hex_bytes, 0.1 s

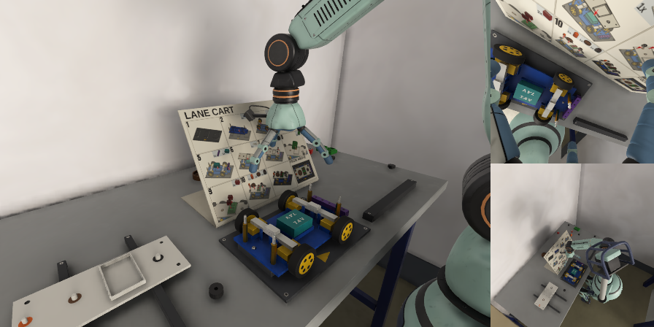R 99 219 575, 4 100 4, 76 -6 64, 142, tips 0 -106 129, 91 52 132, -93 54 131. Base. Camera 360, 0 37 93, 100 0 0

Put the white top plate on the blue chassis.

7FE6687F1800800800000800800800800800800800800800800800800
